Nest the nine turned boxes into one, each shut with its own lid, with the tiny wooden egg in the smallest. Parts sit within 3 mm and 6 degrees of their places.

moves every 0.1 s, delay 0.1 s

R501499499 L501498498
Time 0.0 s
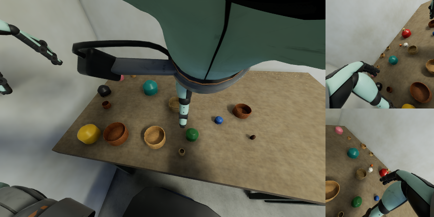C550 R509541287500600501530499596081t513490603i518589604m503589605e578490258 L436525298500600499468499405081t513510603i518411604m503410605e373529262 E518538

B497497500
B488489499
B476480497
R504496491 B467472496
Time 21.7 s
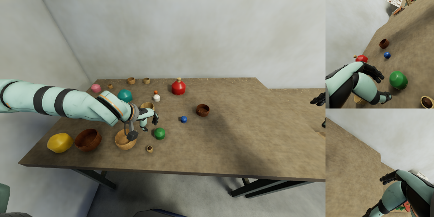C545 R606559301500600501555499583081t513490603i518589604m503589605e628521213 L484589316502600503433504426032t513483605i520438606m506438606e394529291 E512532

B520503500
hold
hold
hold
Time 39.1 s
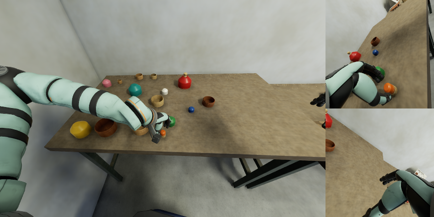C544 R606559300500600501555499583081t513490603i518589604m503589605e628522214 L497596317499600499437499422035t513484604i520437605m505437605e410530303 E512532

L499507499
L500508499
L500506500
L499503500
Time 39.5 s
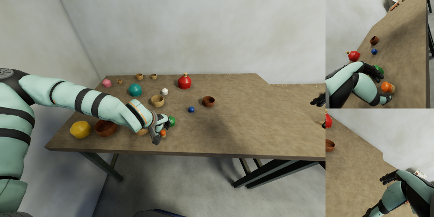C544 R606559300500600501555499583081t513490603i518589604m503589605e628522214 L497599317499600499437499422035t513484604i520437605m505437605e411532304 E512532

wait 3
L499499499
Lt500498500i500502500m500502500
Lt500495500i500505500m500505500
hold
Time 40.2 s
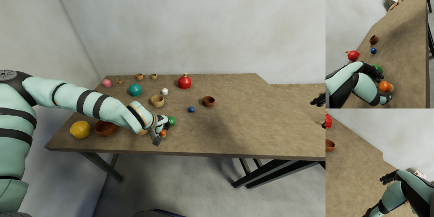C544 R606559300500600501555499583081t513490603i518589604m503589605e628522214 L497600317499600499437499422033t513483604i520438605m505438605e411533304 E512532

Lt500496500i500504500m500505500
Lt500497500i500504500m500504500
Lt500497500i500504500m500504500
Lt500497500i500504500m500504500
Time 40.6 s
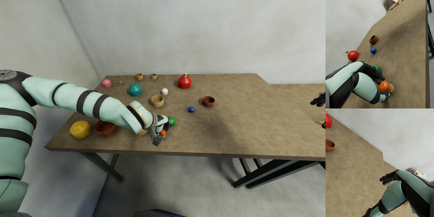C544 R606559300500600501555499583081t513490603i518589604m503589605e628522214 L497600317499600499437499422023t513479604i520443605m505444605e411533304 E512532

Lt500497500i500505500m500504500
Lt500501500i500505500m500505500
Lt500499500i500501500m500501500
Lt500493498i500501499m500501499
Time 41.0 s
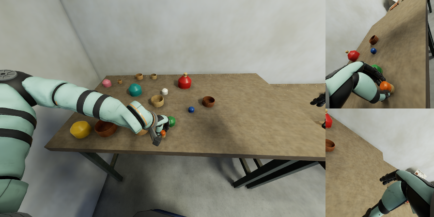C544 R606559300500600501555499583081t513490603i518589604m503589605e628522214 L497600317499600499437499422019t513479604i520447606m505448605e411533304 E512532

Lt501490498i500501499m500501499
hold
Li499504499m500504499
Li499505499
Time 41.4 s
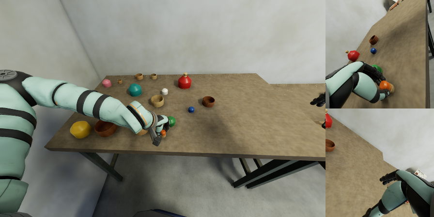C544 R606559300500600501555499583081t513490603i518589604m503589605e628522214 L497600317499600499437499422017t513476604i520446605m505446605e411533304 E512532

L499492499
L499483499
L498472498
L499465498
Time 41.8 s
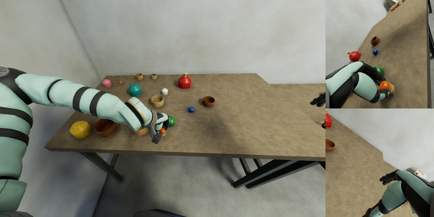C544 R606559300500600501555499583081t513490603i518589604m503589605e628522214 L497595317499600499437499422017t513476604i520447605m505447605e410531303 E512532

L499470498
L500478499
L500487500
L499495499
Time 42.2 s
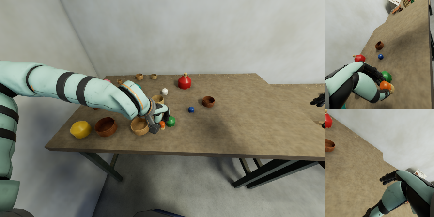C544 R606559300500600501555499583081t513490603i518589604m503589605e628522214 L497584316499600500437499422017t513476604i520447605m505447605e408524300 E512532

hold
L499499499
hold
B506501500
B518502500
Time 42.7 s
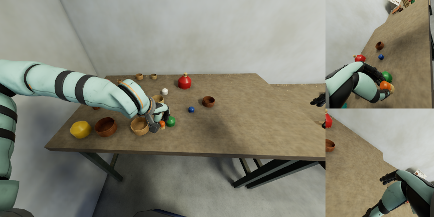C544 R606559300500600502555499583081t513490603i518589604m503589605e628522214 L497583316499600500437499422017t513476604i520447605m505447605e408523300 E512532

B530504500
B541506501
B549507501
B554507500
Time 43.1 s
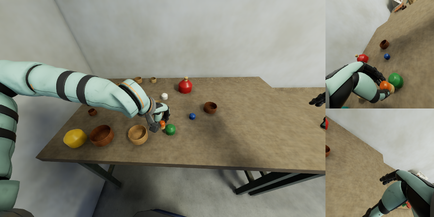C544 R606559301500600502555499583081t513490603i518589604m503589605e628522212 L497584317499600500437499423017t513476604i520447605m505447605e408524298 E512532

B554507500
B552507501
B546507501
B537505500
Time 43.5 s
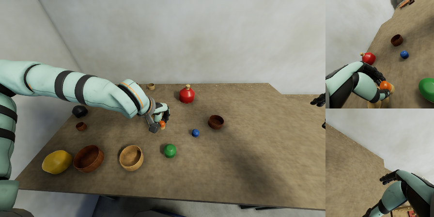C545 R605559300500600501555499583081t513490603i518589604m503589605e628521210 L496583316499600499437499422017t513476604i520447605m505447605e408523296 E512532

B526503500
B513502500
hold
hold
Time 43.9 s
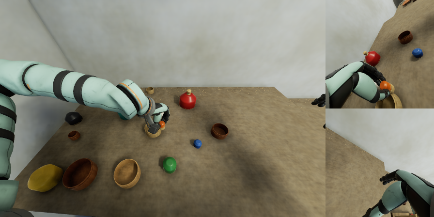C545 R605559299500600501555499583081t513490603i518589604m503589605e628521211 L496583315499600499437499423017t513476604i520447605m505447605e408523297 E512532

hold
hold
hold
hold
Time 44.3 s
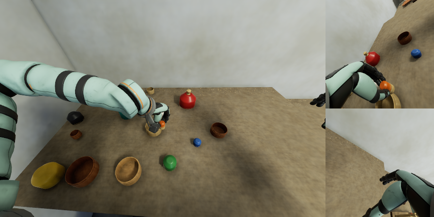C544 R606559301500600501555499583081t513490603i518589604m503589605e628522214 L497583317499600499437499422017t513476604i520447605m505447605e408523300 E512532

hold
hold
hold
hold
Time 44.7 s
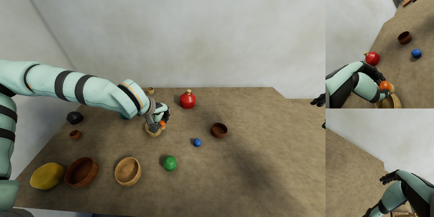C544 R606559300500600502555499583081t513490603i518589604m503589605e628522214 L497583316499600500437499422017t513476604i520447605m505447605e408523300 E512532

hold
hold
hold
L494497504500499500500
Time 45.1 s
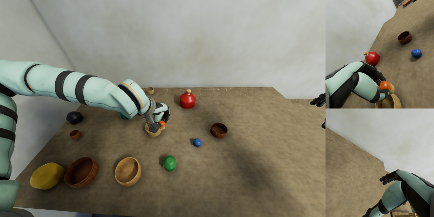C544 R606559300500600501555499583081t513490603i518589604m503589605e628522214 L497583316499600499437499422017t513476604i520447605m505447605e408523300 E512532

L487496511500497500500
L477495517500494500500
L469494523501493500500
L464493528501492500500
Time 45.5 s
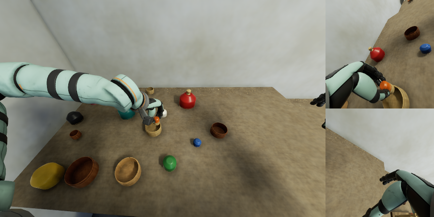C544 R606559300500600501555499583081t513490603i518589604m503589605e628522214 L489582323499600499442499419017t513476604i520447605m505447605e403523297 E512532

L461493530501491500500
L460493531501490500500
L461493532501490500500
L461494532500491500500
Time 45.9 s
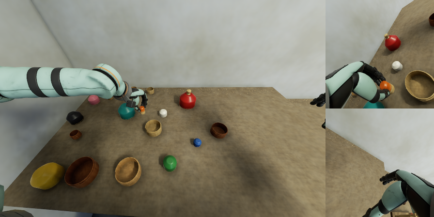C544 R606559300500600501555499583081t513490603i518589604m503589605e628522214 L472580337500600500454500411017t513476604i520447605m505447605e393525289 E512532

L460495532501491500500
L460496530501490501500
L460496529501490501500
L460497529501490500500e497500496
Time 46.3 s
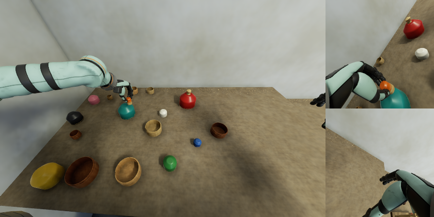C544 R606559300500600501555499583081t513490603i518589604m503589605e629522214 L454578351499600500467500406017t513476604i520447605m505447605e388526284 E512532

L461497530501490500500
L461498531501490500500
L460499531501491501500
L461501530501491501500
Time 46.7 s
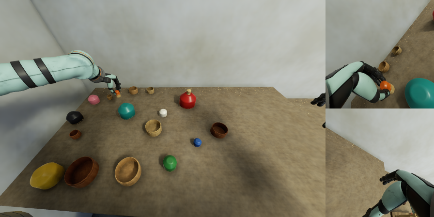C544 R606559300500600502555499583081t513490603i518589604m503589605e628522214 L437578365500600500482500402017t513476604i520447605m505447605e387527282 E512532

L462502530502490500500
L463507531501490500500
L463512530501491501500
L470519525501493501500
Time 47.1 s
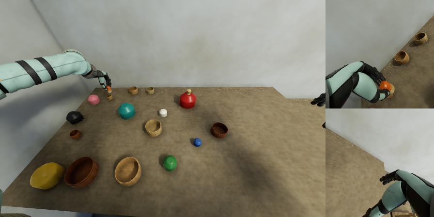C544 R606559300500600502555499583081t513490603i518589604m503589605e629522214 L419580380500600501496501400017t513476604i520446605m505447605e389530286 E512532

L478524519501494501500
L487522511502496501500
L496516504e505505506
L500508500
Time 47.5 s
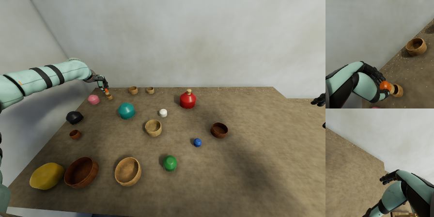C545 R606559300500600501555499583081t513490603i518589604m503589605e629522213 L410590387499600502503502400017t513476604i520446605m505447605e392535291 E512532

hold
L501499499500500500500
hold
hold
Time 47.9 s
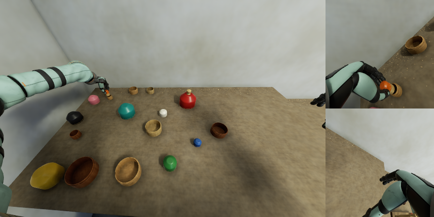C544 R606559300500600501555499583081t513490603i518589604m503589605e629522214 L410592387499600502503502400017t513476604i520446605m505447605e392535292 E512532

hold
hold
L501497498
hold
hold
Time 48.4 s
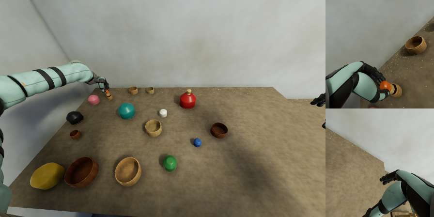C544 R606559300500600501555499583081t513490603i518589604m503589605e629522213 L411592387499600502503502400017t513476604i520446605m505447605e392535291 E512532

hold
L500501500
L501504501501500500500
L501508500
L501512499
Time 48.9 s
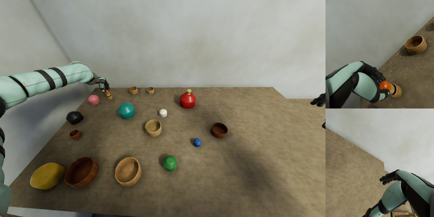C544 R606559300500600501555499583081t513490603i518589604m503589605e629522213 L411593388499600503503503400017t513476604i520446605m505447605e393536292 E512532

L501511499
L500508498t501495499i499504499
L500504498t500498500i500501500m500501500
Lt500501500i500499500m500499500
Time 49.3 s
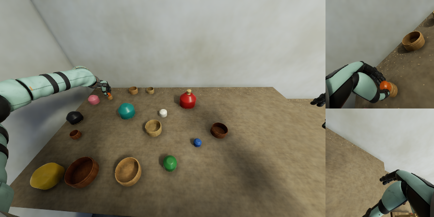C544 R606559300500600501555499583081t513490603i518589604m503589605e629522213 L411598388499600503503503400017t513476604i520446605m505447605e393538292 E512532

Lt500501500i500499500m500498500
Lt500502500i500498500m500498500
L500499499t500502500i500497500m500497500
Lt500505500i500493500m500493500
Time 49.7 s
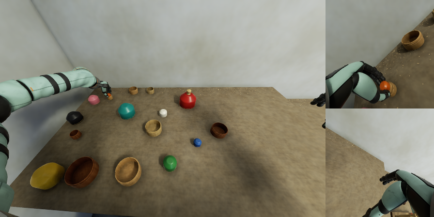C544 R606559300500600501555499583081t513490603i518589604m503589605e629522214 L411599388499600503503503400021t513478604i520445606m505445605e393538293 E512532

Lt500509500i500490500m500489500
hold
Lt500505500
hold
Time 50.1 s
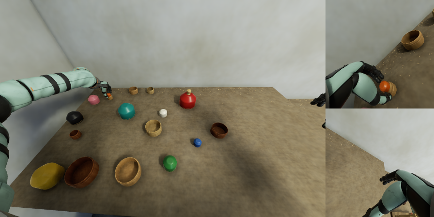C544 R606559300500600501555499583081t513490603i518589604m503589605e629522213 L411599388499600503503503400037t513485605i520436606m505436606e393538293 E512532

hold
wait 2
L503490497
L507482494500501500500
L516478488500503500500
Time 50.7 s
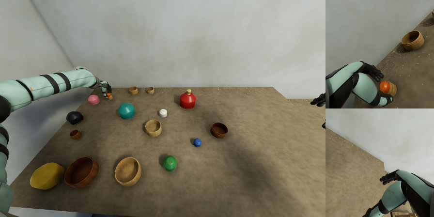C544 R606559300500600501555499583081t513490603i518589604m503589605e629522213 L412598387499600503503503400041t513487604i520434606m505434606e393537292 E512532

L527477481500505500500t500502500i500498500m500498500
L535479475499506500500t500507500i500493500m500493500
L540482471499507500500
L542484470499508500500
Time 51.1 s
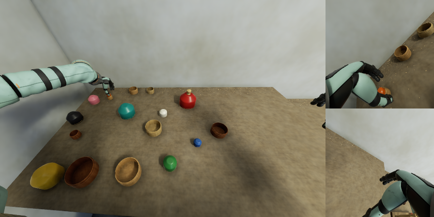C544 R606559300500600501555499583081t513490603i518589604m503589605e629522214 L422589380499600503497503400045t513489605i520432606m505432606e390532288 E512532

L542486470499508499500
L543490470499508499500e504491501
L543493469499509500500
L544494469499509500500
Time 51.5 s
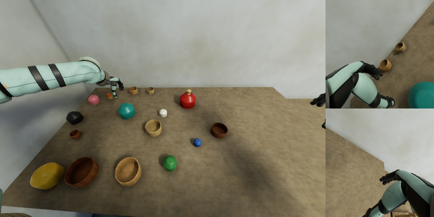C544 R606559300500600501555499583081t513490603i518589604m503589605e629522214 L441583367499600503485503401054t513494604i520427606m505427606e389529286 E512532

L545494471498508500500
L545495471498508499500
L543497471499508499500
L543497470499508500500
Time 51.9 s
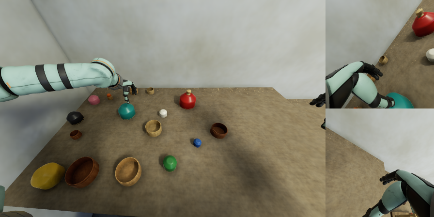C544 R606559301500600501555499583081t513490603i518589604m503589605e628522214 L461582355499600502473501404054t513494604i520427606m505427606e393527289 E512532

L544497469499508500500e521493515
L544499469499508500500
L544501470499508500500
L544502470499508499500
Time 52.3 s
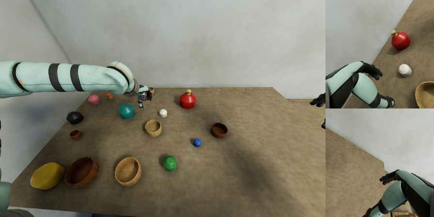C544 R606559300500600501556499583081t513490603i518589604m503589605e628522214 L480581341499600501461501408054t513494604i520427606m505427606e401524295 E512532

L543502470499508499500
L542503471500508500500
L542504472500508500500
L542505473499508499500e539499513
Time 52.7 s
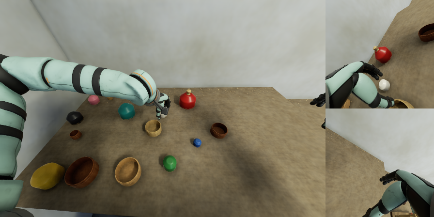C544 R606559300500600501556499583081t513490603i518589604m503589605e628522214 L500583328499600501450500413054t513494604i520427606m505427606e415523303 E512532

L542507472499508499500
L541510470500508500500
L540513470500508499500
L535517474499507499500
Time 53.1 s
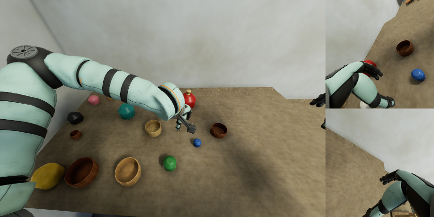C544 R606559301500600501556499583081t513490603i518589604m503589605e628522214 L519587316498600500440499420055t513494604i520427606m505427606e434523308 E512532

L528519479499506499500
L517518486500504499500
L506515492
L501507497
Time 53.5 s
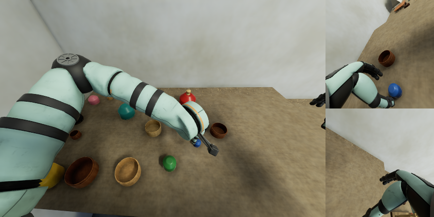C544 R605559301500600501556499583081t513490603i518589604m503589605e628522214 L532595307499600499433499426055t513494604i520427606m505427606e448529310 E512532

L499501499
hold
hold
hold
